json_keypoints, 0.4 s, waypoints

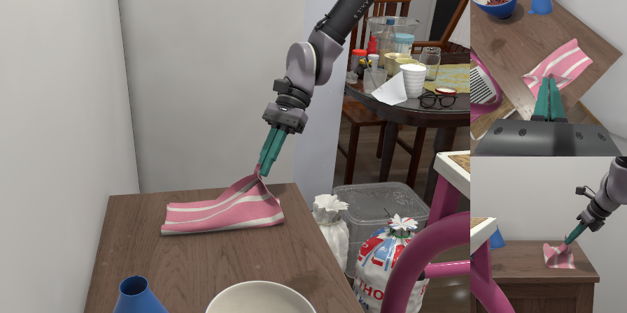R 516 426 886, -47 48 -74, 71 71 0, 2. Camera -235 589 1304, 88 -13 -45, -14 -99 0
{"arm": {"points": [572.7, 369.2, 974.7, 508.4, 418.6, 885.6, 524.0, 434.1, 885.7]}}

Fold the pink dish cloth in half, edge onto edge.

{"arm": {"points": [569.1, 349.6, 924.4, 500.1, 406.3, 843.6, 514.5, 420.2, 843.5]}}
